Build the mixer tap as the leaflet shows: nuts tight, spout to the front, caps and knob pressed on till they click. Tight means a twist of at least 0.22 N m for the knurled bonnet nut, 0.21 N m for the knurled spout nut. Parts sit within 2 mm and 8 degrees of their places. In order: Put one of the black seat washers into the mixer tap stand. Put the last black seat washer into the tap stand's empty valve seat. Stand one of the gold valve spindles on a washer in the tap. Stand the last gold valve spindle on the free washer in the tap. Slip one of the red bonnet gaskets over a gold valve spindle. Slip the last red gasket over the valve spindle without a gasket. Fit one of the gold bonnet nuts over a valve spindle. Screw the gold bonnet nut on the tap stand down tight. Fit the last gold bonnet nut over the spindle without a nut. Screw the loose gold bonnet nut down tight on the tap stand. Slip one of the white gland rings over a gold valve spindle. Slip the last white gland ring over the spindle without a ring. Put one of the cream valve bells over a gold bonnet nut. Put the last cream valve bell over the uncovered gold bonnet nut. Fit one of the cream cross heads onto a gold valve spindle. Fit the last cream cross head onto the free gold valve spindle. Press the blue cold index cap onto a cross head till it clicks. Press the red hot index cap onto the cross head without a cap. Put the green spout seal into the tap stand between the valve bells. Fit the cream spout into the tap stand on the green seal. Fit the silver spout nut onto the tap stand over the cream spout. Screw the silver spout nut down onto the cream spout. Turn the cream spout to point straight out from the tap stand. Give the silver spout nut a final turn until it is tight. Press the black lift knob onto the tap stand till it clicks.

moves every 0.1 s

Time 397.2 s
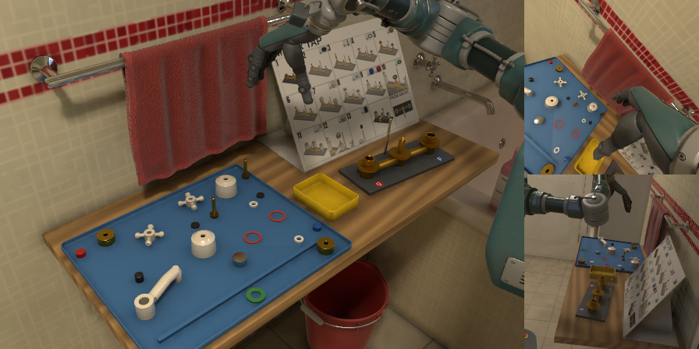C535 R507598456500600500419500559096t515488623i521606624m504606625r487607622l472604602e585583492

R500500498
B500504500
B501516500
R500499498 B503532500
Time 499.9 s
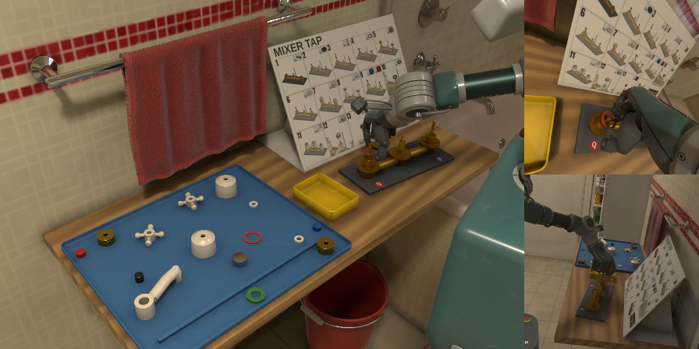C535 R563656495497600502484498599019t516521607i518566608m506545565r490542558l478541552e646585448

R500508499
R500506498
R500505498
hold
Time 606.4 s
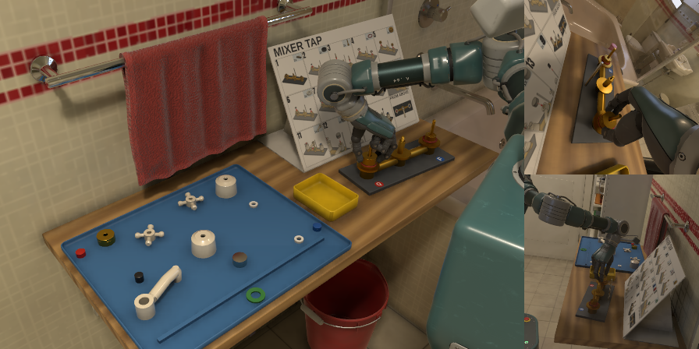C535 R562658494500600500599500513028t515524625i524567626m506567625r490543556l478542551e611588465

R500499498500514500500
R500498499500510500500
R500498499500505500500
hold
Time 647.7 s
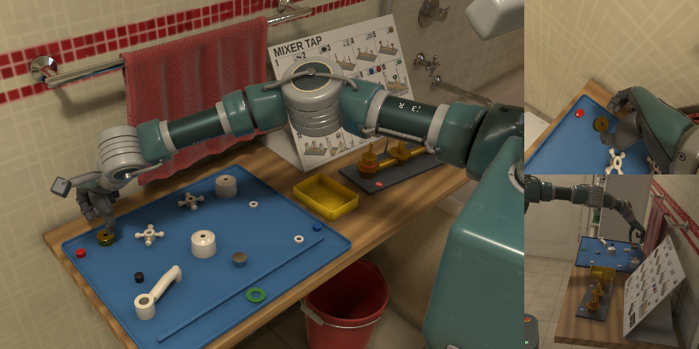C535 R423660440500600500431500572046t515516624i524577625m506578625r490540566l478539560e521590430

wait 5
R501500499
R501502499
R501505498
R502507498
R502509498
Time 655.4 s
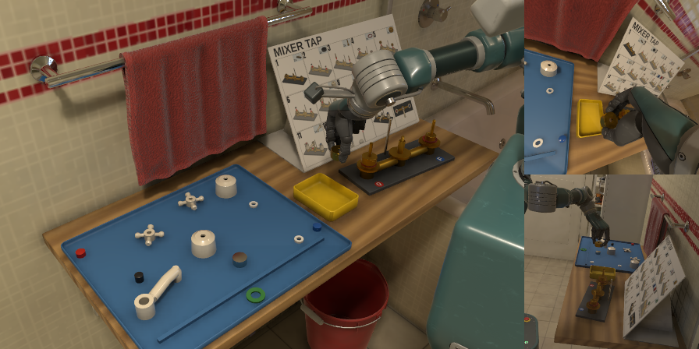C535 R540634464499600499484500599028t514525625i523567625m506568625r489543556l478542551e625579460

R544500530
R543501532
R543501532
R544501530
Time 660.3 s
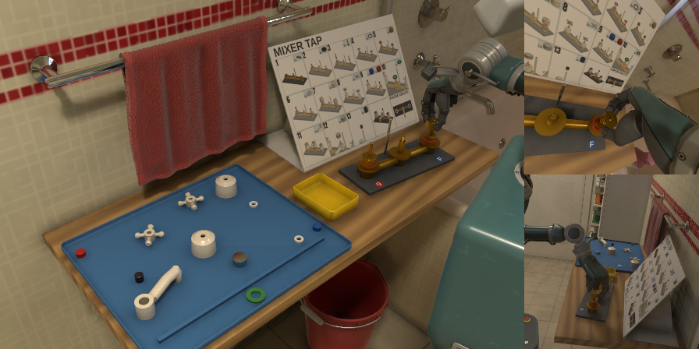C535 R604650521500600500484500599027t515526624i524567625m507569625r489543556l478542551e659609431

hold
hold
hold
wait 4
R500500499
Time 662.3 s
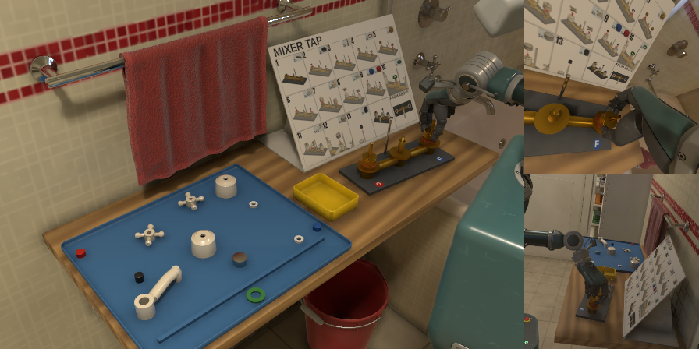C535 R604657521500600500484500599027t517525624i524567625m506568625r489543556l478542551e659610430

Rt500511497
R500501499
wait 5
Rt499511498i499494499
hold
hold
R500501499500503500500
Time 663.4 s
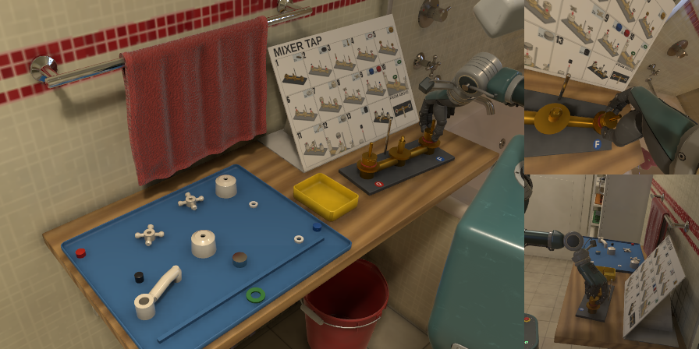C535 R604657521500600501485499599028t516525624i524567626m506568625r489543556l478542551e659610430

R500501499500506500500e498502502
R500501499500511500500e496502504
R500501499500515500500e496500506
R500501499500518500500e495497508
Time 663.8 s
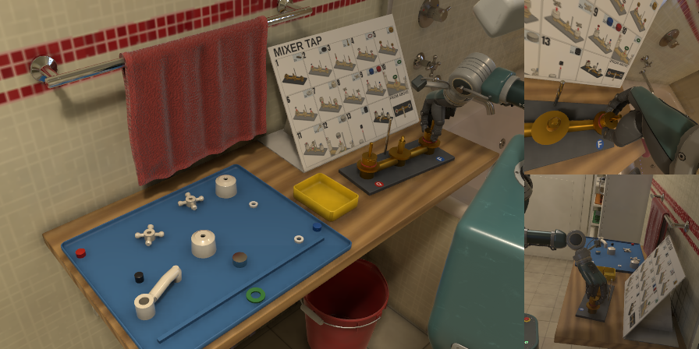C535 R603657521500600501501499600027t514525624i524566625m506568625r489543556l478542551e658610431

R500501499499519500500e494495510
R500501499499520500500e494487513
R501501499500521499500e494480515
R501500499500521499500e493475516
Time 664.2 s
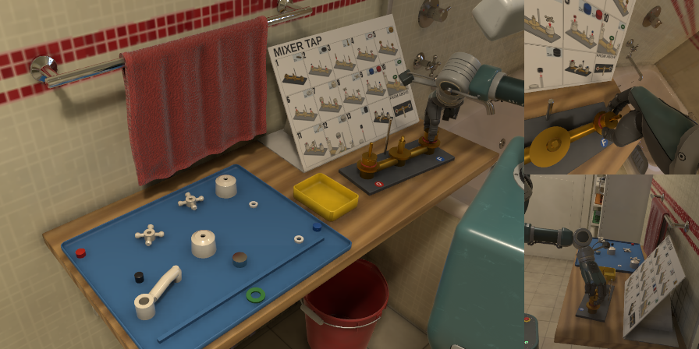C535 R604657521500600501528500596027t514525624i524566625m506568625r489543556l478542551e656606436

R500500499500520500500e491475516
R500501499500520500500
R500501499500520500500
R501500499500520500500
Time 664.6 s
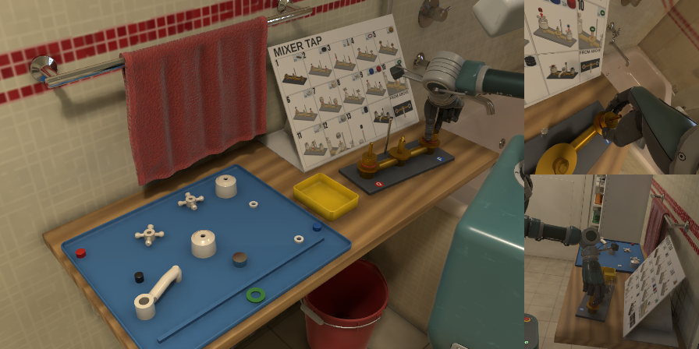C535 R604657521499600501554500584027t514525624i524566625m506568625r489543556l478542551e652598442

R501500499499520500500
R501501499499521499500
R500501498500521499500
R500500498500520500500t502512497m500495499
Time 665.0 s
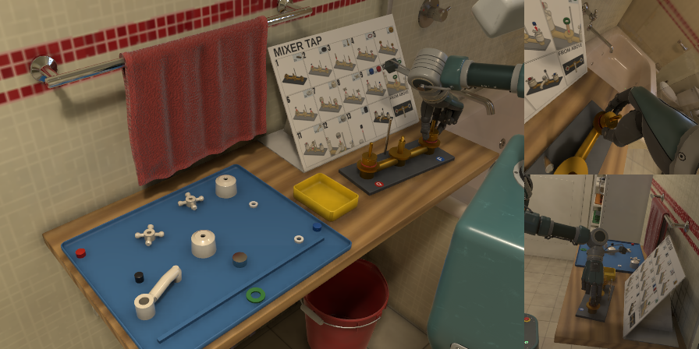C535 R604657521500600501575499566027t514525624i524566625m506568625r489543556l478542551e646594448

R501501498500520500500
R501501499500520500500
R501500499500520500500
R501500499499520500500
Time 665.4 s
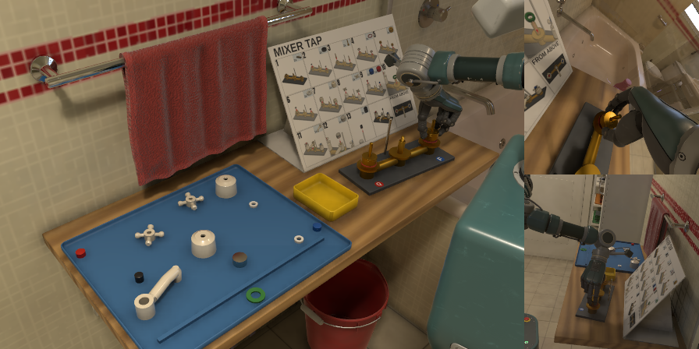C535 R604657521500600501591500542027t514525624i524566625m506568625r489543556l478542551e640591452

R500500499499520500500
R500500498500520500500
R500500498500520500500
R500500498500520500500
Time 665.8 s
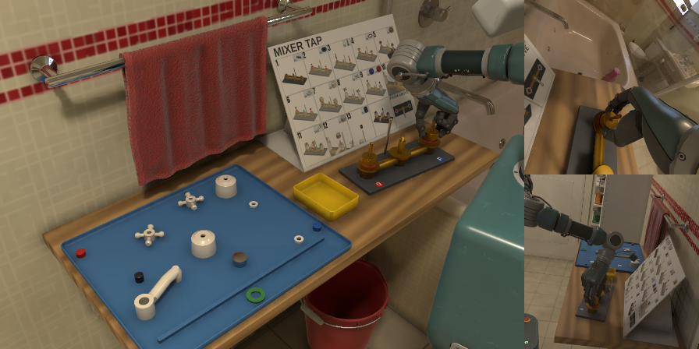C535 R604657521500600500599500515027t514525624i524566625m506568625r489543556l478542551e634588457

R500500498500520500500
R500500498500519501500
R500501498500519501500
R500500498500520500500t503512497i498495498
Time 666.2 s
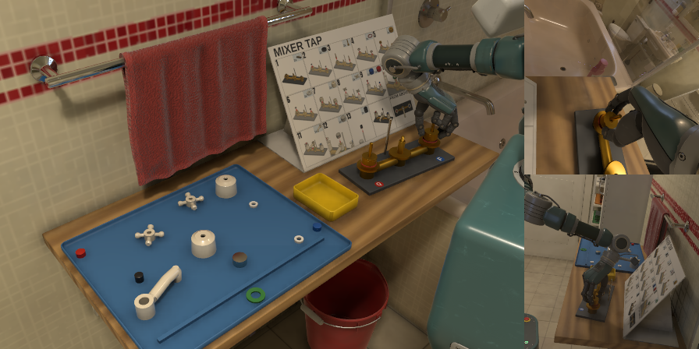C535 R604657521500600501599500488027t514525624i524566625m506568625r489543556l478542551e628586460

R500500498500520500500
R500500499500520501500
R500500499500520501500
R500500498500520500500
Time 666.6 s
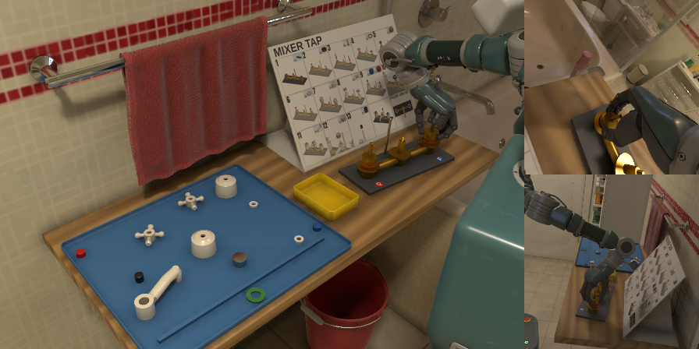C535 R604657521500600500592500460027t516525624i523567625m506568625r489543556l478542551e621586462

R500499498500520500500
R500499499500520500500t501511498m500495498
R500500499500520501500
R500500498500520501500
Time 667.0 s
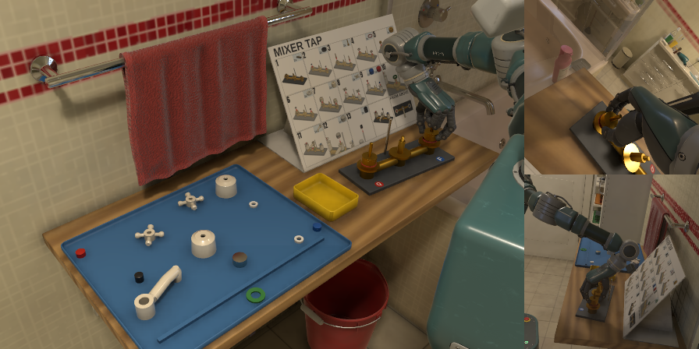C535 R604657521500600500577500436028t515525624i523567625m506569625r489543556l478542551e616587464

R500500498500519500500
R500500498500519500500
R500499498500520500500
R500499498501519500500
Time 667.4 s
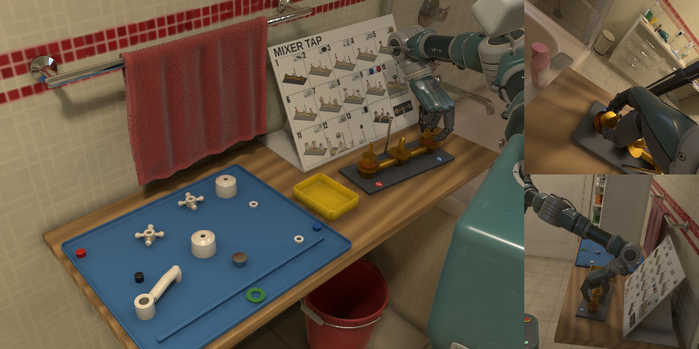C535 R604657521500600500556500417028t515526624i523567625m506569625r489543556l478542551e611588465

R499500498501517500500
R499499497500514500500
R499499497500510501500
R499499498500505500500
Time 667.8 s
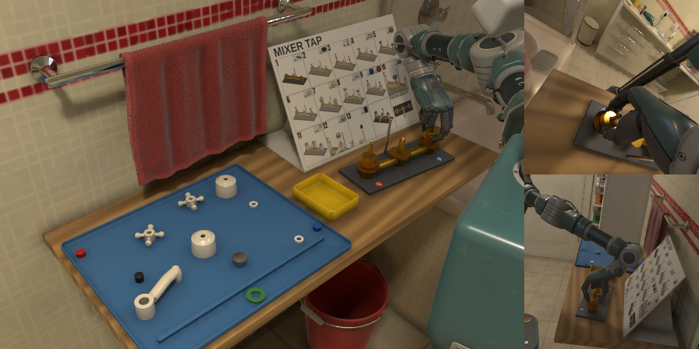C535 R604657521500600500541500409028t516526624i523568625m506569625r489543556l478542551e608590466

R500499498
Rt500510498i500493499m500494498
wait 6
Rt500508498i499494498
Rt500503499i499497499m500498499
Rt500499500i500501500m500501500
Rt500499500i500501500m500501500
Rt500498500i500502500m500502500
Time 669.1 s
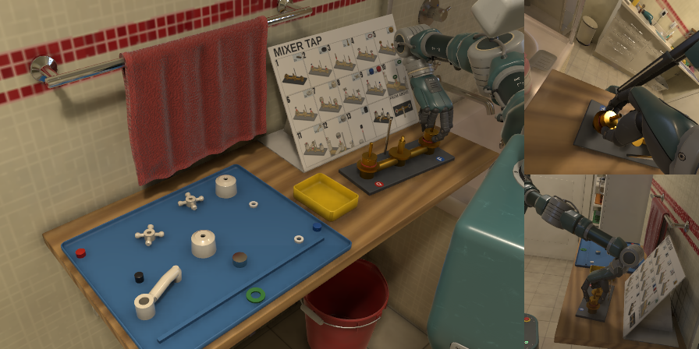C535 R604657521500600500540500409030t515525624i524569625m507571625r489543556l478542551e607591466

R500500497t500498500i500502500m500502500
Rt500495500i500505500m500504500
Rt500494500i500507500m500505500r500500503l500499501
Ri500505500m500503500r500499504l501498505
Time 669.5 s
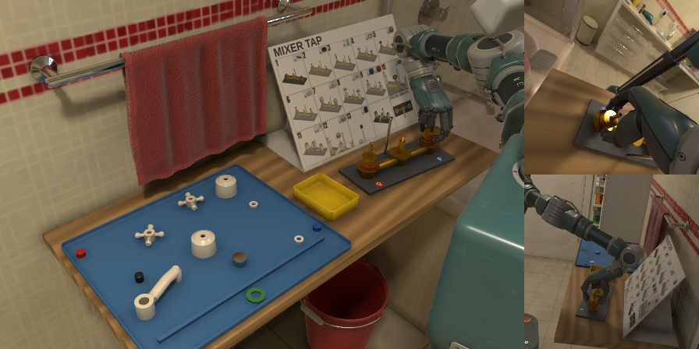C535 R604658521500600500541500409039t515520624i524575626m507575625r489543556l478542551e607591466

Rr500498507l501498504
Ri499500500r500499504l501499506
R500498497500497500500r500500503
R501498497500493500500i500499500r500500502l500499504
